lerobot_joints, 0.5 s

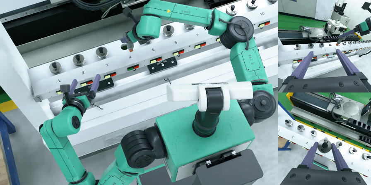R joints 100 14 -81 79 -105 81 46, 522 77 1081, 50 18 -85, 33 -94 0, 47. L joints -22 37 58 131 -88 79 -4, 391 280 1104, 78 -43 -46, -29 -89 34, 80. Torso joints 757. Camera -256 279 2338, 40 -11 -91, -34 -94 -3
{"right_j1.pos": 100.3, "right_j2.pos": 14.1, "right_j3.pos": -80.6, "right_j4.pos": 78.6, "right_j5.pos": -105.4, "right_j6.pos": 81.0, "right_j7.pos": 46.1, "right_grip.pos": 58, "left_j1.pos": -22.5, "left_j2.pos": 37.3, "left_j3.pos": 58.0, "left_j4.pos": 130.6, "left_j5.pos": -87.6, "left_j6.pos": 78.9, "left_j7.pos": -4.5, "left_grip.pos": 100, "t1.pos": 757.1}

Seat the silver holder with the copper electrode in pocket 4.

{"right_j1.pos": 97.1, "right_j2.pos": 4.1, "right_j3.pos": -83.5, "right_j4.pos": 58.7, "right_j5.pos": -110.2, "right_j6.pos": 75.4, "right_j7.pos": 44.4, "right_grip.pos": 46, "left_j1.pos": -22.5, "left_j2.pos": 37.2, "left_j3.pos": 58.3, "left_j4.pos": 130.9, "left_j5.pos": -87.5, "left_j6.pos": 79.0, "left_j7.pos": -4.4, "left_grip.pos": 100, "t1.pos": 757.3}
